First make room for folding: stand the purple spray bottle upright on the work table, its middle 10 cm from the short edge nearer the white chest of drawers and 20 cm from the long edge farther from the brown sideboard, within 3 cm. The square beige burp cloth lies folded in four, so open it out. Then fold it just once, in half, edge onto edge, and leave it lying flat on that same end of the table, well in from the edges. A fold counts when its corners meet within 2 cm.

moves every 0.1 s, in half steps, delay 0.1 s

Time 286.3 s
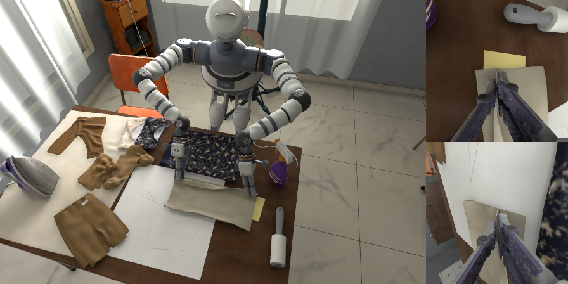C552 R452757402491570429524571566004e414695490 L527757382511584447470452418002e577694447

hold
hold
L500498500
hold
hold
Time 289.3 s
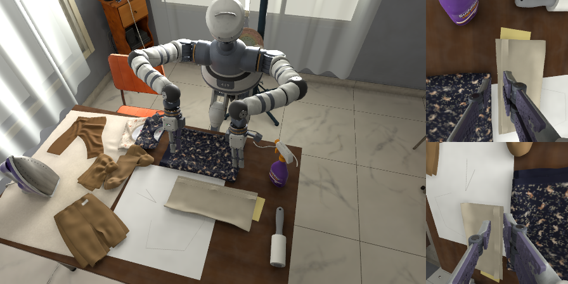C552 R450727419495592462527538589020e413675496 L515727399503597476472478407020e570680449

R499548442506502503500 L521550436497500490500
R499548440506502501500 L522550434497502490500
R499548442504500502500 L524550434497502488500
R499552438502500504500 L522554432495500488500
R499554440502502504500 L520556434495500488500
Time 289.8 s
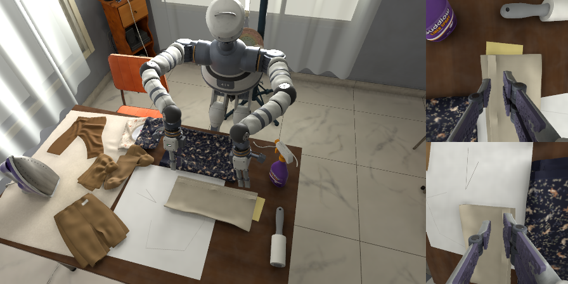C552 R450740404493595469527532591020e425683485 L521740382512596475469480407020e561686447

R500556450502502502500 L521556442495502488500
R499558466500500502500 L517556458
R500558480 L512554475
R499548488 L509546485
R499536494 L505534492
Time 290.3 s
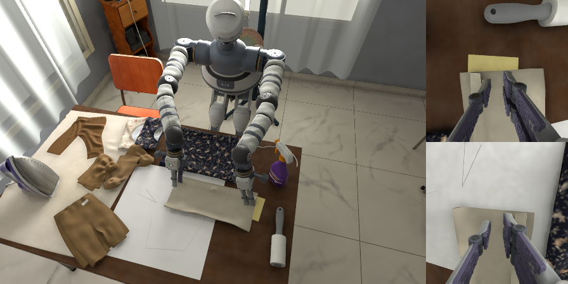C552 R449755394492595471527530592020e443695477 L526755371518595474467481407020e545697447

R500518498 L502518496
hold
L500500498
hold
hold
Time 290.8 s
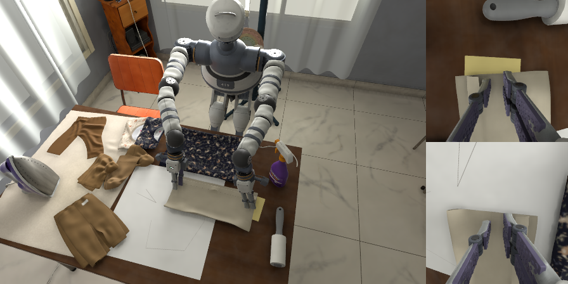C552 R449758394492595470527531591020e443698477 L526759371518595473467480408020e543700448

R500506498 L506504497
R500510500 L510508497
R500510500 L508510497
R500506500 L504508500
R500504500
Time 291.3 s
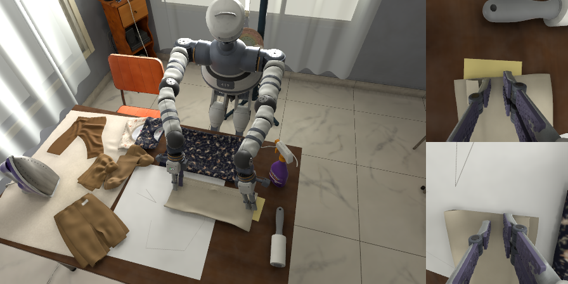C552 R449760394492595470527531591020e444699477 L528760370518595473467480408020e544701448

hold
hold
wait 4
R503500506 L500502502
R503500512e472498502 L503502508
R503498512 L503498510
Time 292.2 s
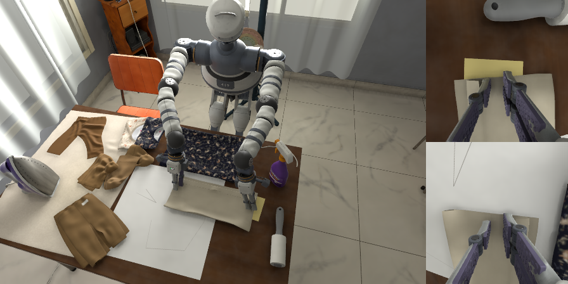C552 R450760394491595470527531591020e443699477 L528761370518595473467480408020e545701447

R503496510 L503496510
R501492508 L503494508e522498496
R501492508 L505492508
R503492510 L505492510
R503492510 L503494510
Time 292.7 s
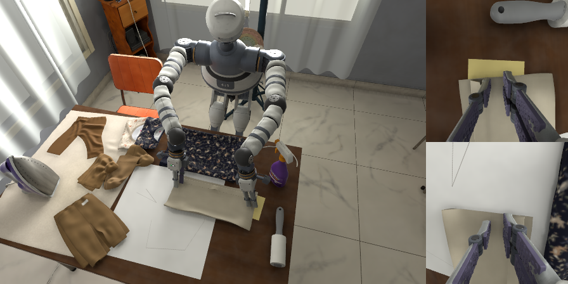C552 R450759397491595470527531591020e437697479 L529759373518594473467479408020e553699446

L501496506
L500498502
hold
hold
R500500496 L501498506
R497500492 L501496510
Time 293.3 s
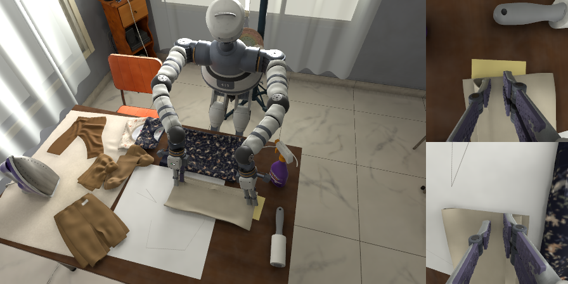C552 R451758398492595470527531591020e435696479 L529758374518595473467480408020e556698446

R497500488 L503496512
R497502488 L501496514
R497504490 L501498516
R499506492 L501500516
R500506496 L503504516
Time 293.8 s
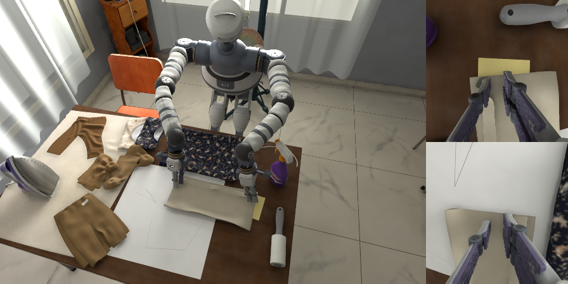C552 R450759395492595471527530591020e440697478 L529757377518594473467479408020e561696445

R500506498 L505506516
L505508514
R500502500 L503510512
L503508508
hold
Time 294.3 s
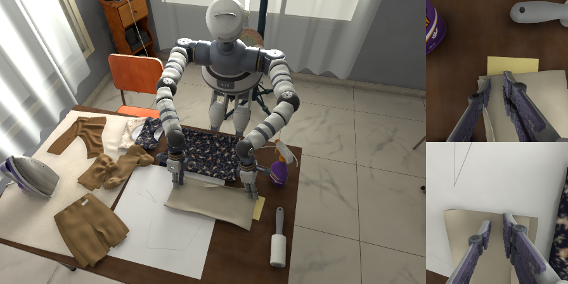C552 R450760395492595470527531591020e441698478 L530759381518595473467479408020e566695446

hold
hold
hold
hold
hold
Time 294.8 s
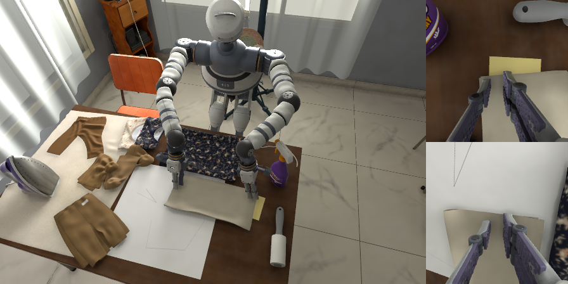C552 R450760395492595470527531591020e440698478 L530760382518595473467480408020e566695446

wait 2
R505484492492498503500 L475482492494500503500
R511468483484494505500 L450464484490502505500
R512468481480492506500 L440462483487502509500e474492502
R512476479478492506500 L442474483483502515500e490498501
R514482477476492504500 L444482483478504520500e508500499
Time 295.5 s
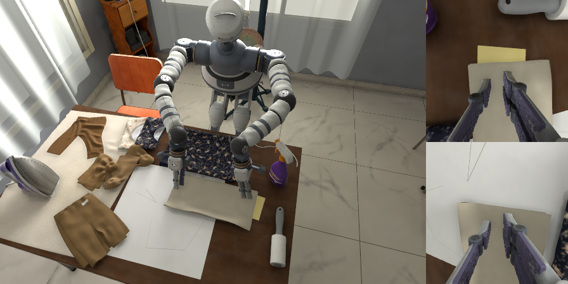C552 R451755392490592461523540589020e438695479 L522754379514593467467473409020e561694446

R512482477474490504500 L444484483474504524500
R514486479472490504500 L446488482476504528500
R514486475472490504500 L444488481476504528500
R514492473474490504500 L448494480474504526500
R510496471474492504500e492512503 L448498476474504526500
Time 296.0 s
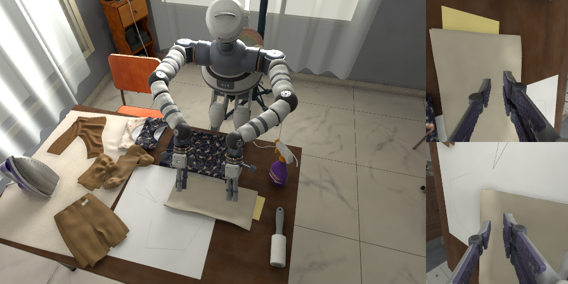C552 R455750386490579440513561578020e433692480 L507750374494585448474448418020e563694446

R511504463472492504500 L445504469474504520500
R508510453474492502500 L442510459475502512500
R506514455478492502500 L452516460477502508500e456534500
R505512461480494502500 L465516465480502506500e466532503
R499512468 L477514468
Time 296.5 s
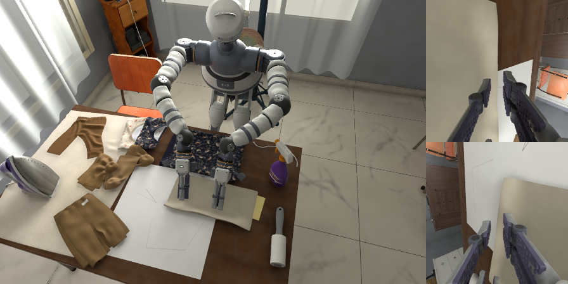C552 R458752375493563423505577563020e435697479 L493751365481570431481428433020e557700446

R493514470494500501500 L485512471494500503500
R492510473 L492510475
R494512478 L496510478
R494508482500500500500 L496510482
R495508484 L497508486
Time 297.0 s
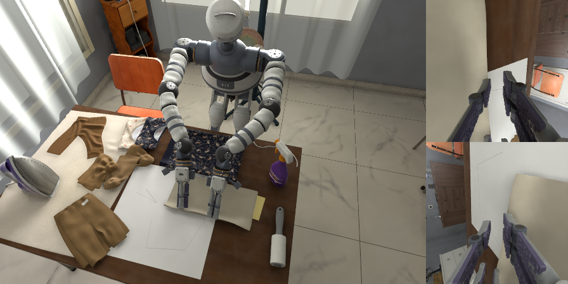C552 R457755368494559419504581559020e443704477 L489755358479566428482425437020e548704447

R495508488 L497508488
R497510490 L497510490
R497510492 L497510492
R497512494 L499510494
R500510496 L498510498
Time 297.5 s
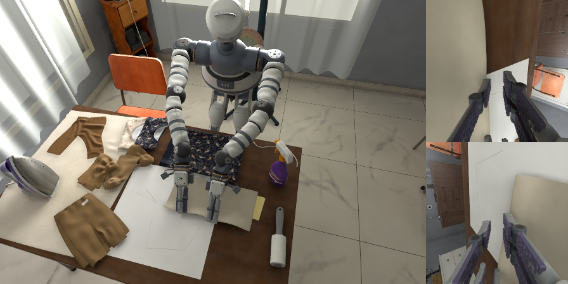C552 R456757365494559420504581559020e450709477 L488757355479566428482425437020e542707448

R500508500 L500508500
R500504500
L500502500
hold
hold
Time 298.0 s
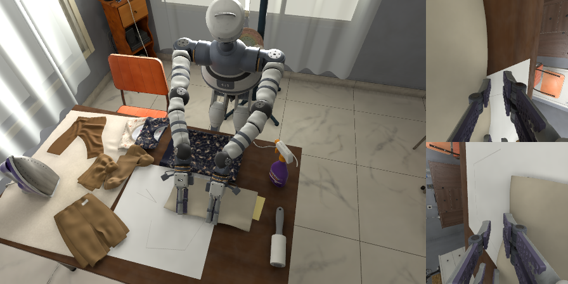C552 R456759365494559419504581559020e453711477 L488759354479565427482424437020e541708449

R498492500 L500492500
R500484500 L500484500
R500470504 L502472504
R503462508 L505462508
R504454518 L505452516
